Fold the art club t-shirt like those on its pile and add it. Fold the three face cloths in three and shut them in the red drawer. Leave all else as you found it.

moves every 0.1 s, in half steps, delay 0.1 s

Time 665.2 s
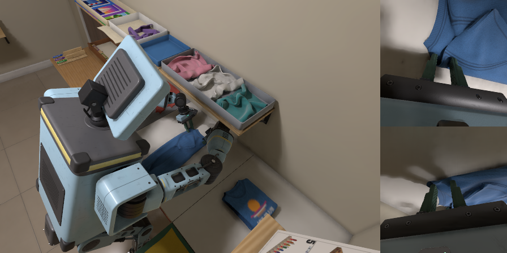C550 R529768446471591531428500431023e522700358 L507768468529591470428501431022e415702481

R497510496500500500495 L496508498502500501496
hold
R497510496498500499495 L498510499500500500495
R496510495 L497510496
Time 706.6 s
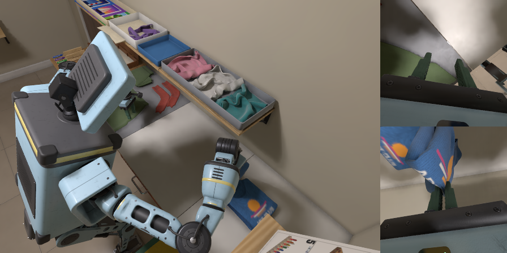C550 R552704370532589531431500572007e504670284 L417742474511598487472490405050e337685501

R525500499500508500500
R522500498500508500500
R519498499500506500500
hold
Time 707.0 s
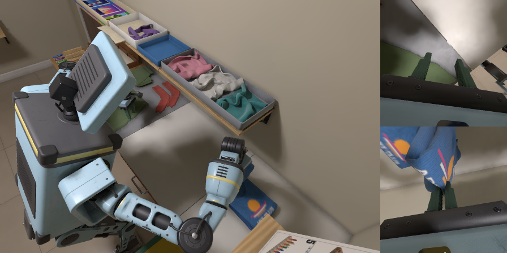C550 R559704370535589529436500577007e506670287 L417742474511598487472490405050e337685501

hold
R500500500
hold
E499500
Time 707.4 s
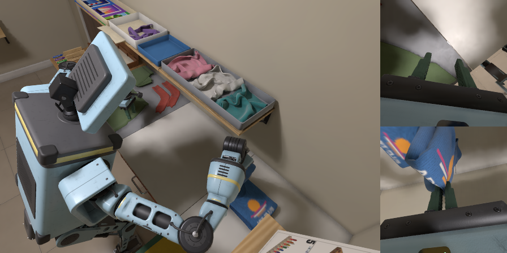C550 R559704370535589529436500577007e506670287 L417742474511598487472490405050e337685501

E485497
E458492
E427486
E405481
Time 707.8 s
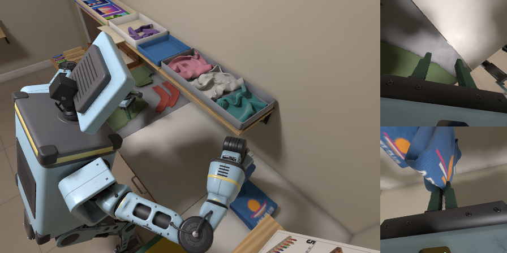C550 R559704370535589529436500577007e506670287 L417742474511598487472490405050e337685501

E402480
E421484
hold
hold
